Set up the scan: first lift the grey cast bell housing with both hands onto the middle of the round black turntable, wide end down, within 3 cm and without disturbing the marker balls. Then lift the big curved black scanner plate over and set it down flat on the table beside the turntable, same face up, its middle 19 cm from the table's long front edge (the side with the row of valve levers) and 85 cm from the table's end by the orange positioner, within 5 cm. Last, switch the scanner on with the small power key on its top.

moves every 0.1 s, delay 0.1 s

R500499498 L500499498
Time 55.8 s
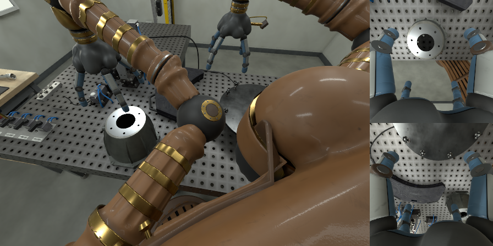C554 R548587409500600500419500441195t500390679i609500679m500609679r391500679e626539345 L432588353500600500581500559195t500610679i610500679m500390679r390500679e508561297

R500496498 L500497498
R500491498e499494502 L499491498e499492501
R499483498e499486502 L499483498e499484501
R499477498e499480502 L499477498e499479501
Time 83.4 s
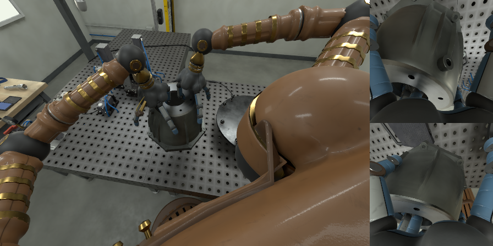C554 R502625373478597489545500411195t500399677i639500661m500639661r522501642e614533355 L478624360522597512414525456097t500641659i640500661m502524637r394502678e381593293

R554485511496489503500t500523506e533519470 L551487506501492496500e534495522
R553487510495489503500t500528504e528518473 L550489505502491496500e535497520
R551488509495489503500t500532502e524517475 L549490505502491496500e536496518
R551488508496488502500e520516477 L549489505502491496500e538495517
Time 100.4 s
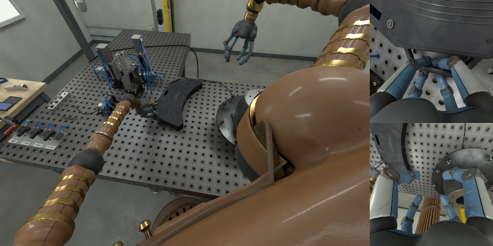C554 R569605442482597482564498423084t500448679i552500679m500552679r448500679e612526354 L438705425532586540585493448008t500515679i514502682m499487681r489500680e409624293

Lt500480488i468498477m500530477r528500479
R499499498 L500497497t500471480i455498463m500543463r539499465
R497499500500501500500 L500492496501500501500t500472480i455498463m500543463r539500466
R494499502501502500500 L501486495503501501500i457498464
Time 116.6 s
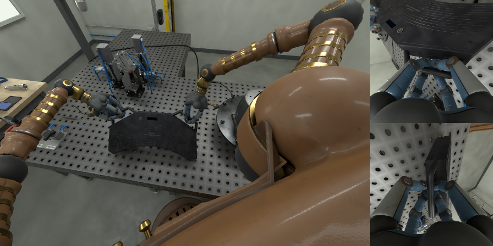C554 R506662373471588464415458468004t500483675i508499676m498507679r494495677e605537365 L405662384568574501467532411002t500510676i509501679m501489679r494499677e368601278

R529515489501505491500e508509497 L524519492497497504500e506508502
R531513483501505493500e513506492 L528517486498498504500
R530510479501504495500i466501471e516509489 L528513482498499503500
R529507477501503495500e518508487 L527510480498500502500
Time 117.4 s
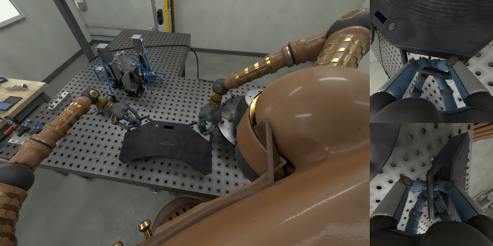C554 R529674360480592468406472480004t500483675i508499675m498507679r494495677e617539355 L427675375560580498467523408002t500510676i509500679m501489679r494499677e367609273

R520500480500501497500e514502486 L519502481
R517499484500501498500 L515502485499500500500
R513499488500501498500 L511502488
R509498491 L507501490e500500500
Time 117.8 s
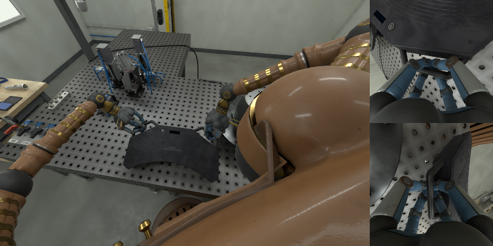C554 R538675352481593469405475482004t500483675i508499675m498507679r494495677e624540348 L436675369560580497466522409002t500510676i509500679m501489679r494499677e365612270

R508497492 L505500491
R508497493500500499500 L505500491500501500500
R506497495
hold
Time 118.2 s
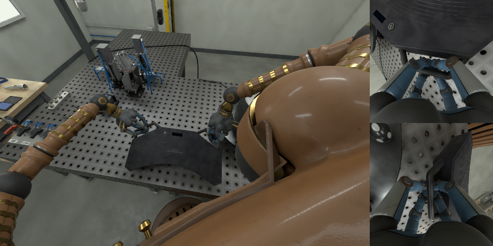C554 R541676348482593469405475483004t500483675i508499675m498507679r494495677e626539345 L439676366559580496465521409002t500510676i509500679m501489679r494499677e365613268

hold
R501497499
R501500498t500521486i466501472m502459465r536504469
R501500498t500511492i480501483m502475478r522504481
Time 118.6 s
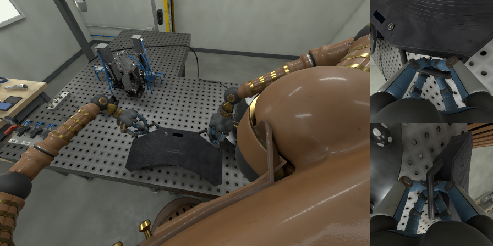C554 R541676348482593469405476483004t500483675i508499675m498507679r494495677e626539345 L440676365559580496465521409002t500510676i509501679m501489679r494499677e365613268

Rt500491500i510501498m503508496r490504497
R501498499501500499500t500479503i528501503m503529500r467504502
Rt500477504i531501504m502533502
R500498498t500480504i529500505m501529503r471503505 L500497498
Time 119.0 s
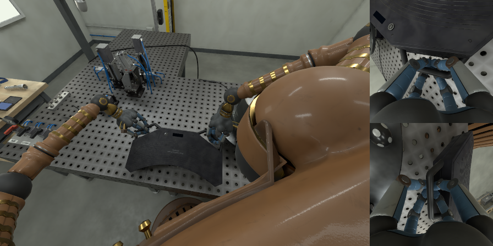C554 R542676348482593469404476483019t500475675i515500674m499514675r487497674e626539345 L439677365559581496465521409002t500510676i509501679m500489679r493499677e365613268

Rt500491501i515500502m500518502
Rt500497501i506500501m502516503
Rt500501500m502516503
Rm503517503
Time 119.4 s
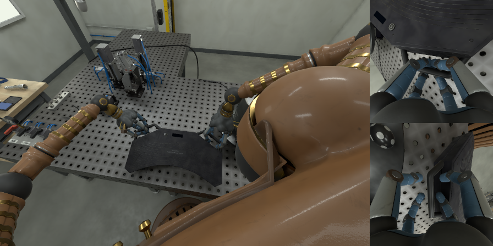C554 R542676348482594469404476483057t500457679i542500679m498534676r459500679e626538344 L439677365559581496465521409002t500510677i509501679m500489679r493500677e365613268

Rm503517504
Rm503516503
Rm503514503
hold
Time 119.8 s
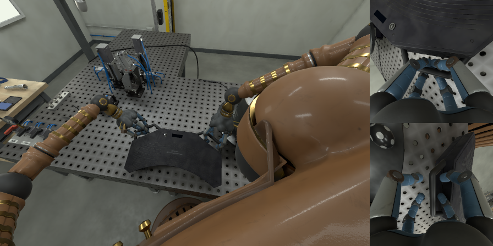C554 R542676348482593469404476483064t500458679i543500679m499541678r458500679e627538344 L439677365559581496465521409002t500511677i509501679m500489679r493500677e365613268

R498498498m502512503
R498493500 L502495499500500500500
R499486501500499500500m502510503 L504495499
R500480503 L506496499500500500500
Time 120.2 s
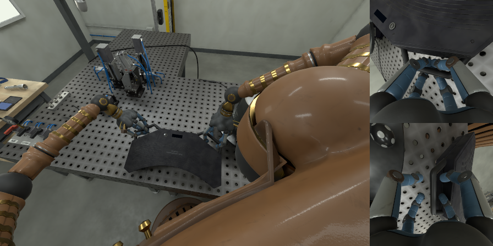C554 R542675349482594469404476483068t500458679i542500679m500546679r458500679e626537344 L439677365559581496465520409002t500511677i509501679m500489679r493500677e365613269

R499475505500499501500m501503501 L507498500499500500500
R497471507m499494499 L507503502498500501500
R493469508501499500500m498490498 L507509505497499503500
R488470509 L506517508495499504500
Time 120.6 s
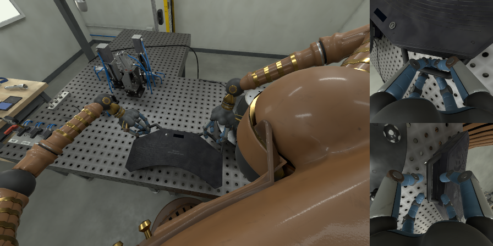C554 R542664352482593469405476482075t500458679i542500679m502552681r458500679e626529341 L442678366558581494465518408002t500510677i508501679m500489679r493500677e367613272

R484472509m499494499e492491505 L505523511494499504500
R479478508e494504509 L504526511494499505500
R475485507e497517513 L503525510494499505500
R473491505e493518518 L502523507495499505500
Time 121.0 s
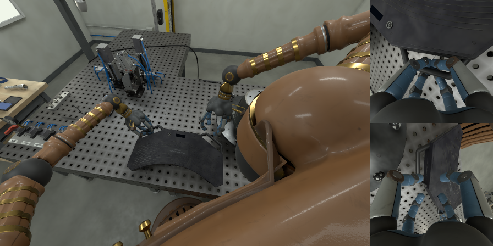C554 R535653356483594470405477481065t500458679i542500679m500543679r458500679e623524342 L444690371553584486466507406002t500510677i508500679m500489679r493499677e377613281

R475495503e487511521 L502519505496499505500
R477497501e485506520 L501514503496500504500
R481498500500500501500e487505516 L500510502497500503500
R487499500 L500506501499500502500
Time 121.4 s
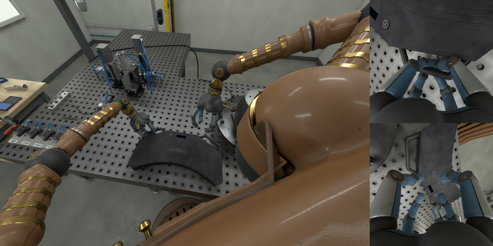C554 R524650358483594470405476481065t500458679i542500679m500542679r458500679e619528349 L444701374548585479466496406002t500510676i508500679m500489679r493499677e388613289

R492499499 L500502500500500501500
L500498499
hold
R500499498
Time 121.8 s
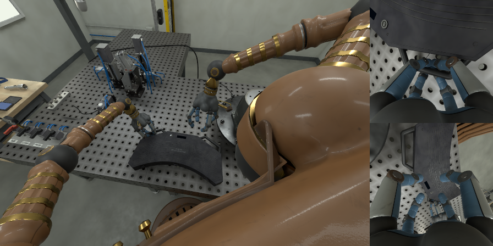C554 R520650359482594469405476481065t500458679i542500679m500542679r458500679e616528351 L444704374546585476466492406002t500510676i508500679m500489679r493499677e392613292

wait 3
R500499499
R500500499
hold
hold
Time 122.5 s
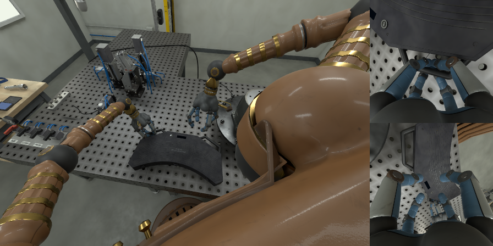C554 R520650359482593469405475481065t500458679i542500679m500542679r458500679e616528352 L444704374546586477466493406002t500510676i508500679m500489679r493499677e392613292

hold
Lt500480485i465500471m500537470r532501473
Lt500497495i489500488m500514487r509501490
Lt500516501i515500498m500487498r483501500
Lt500521502i524499501m500479500r475500502
Lt500523504i523498502m502479501
